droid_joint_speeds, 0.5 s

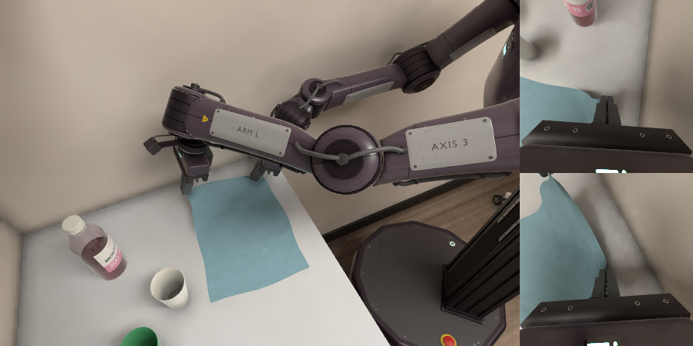R joints 38 -8 -47 63 -29 -66 53, 582 137 781, 41 19 -89, 42 -91 0, 2. L joints 67 17 -44 35 -71 -59 130, 701 273 840, 23 25 -94, 74 -68 0, 1. Torso joints 696. Camera 330 632 1445, 28 -58 -76, -93 -38 -5

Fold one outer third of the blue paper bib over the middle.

[-0.07, 0.01, 0.16, 0.35, -0.15, -0.35, 0.03, 1.00, 0.01, -0.02, 0.01, 0.00, -0.02, -0.02, 0.03, 1.00, 0.000]
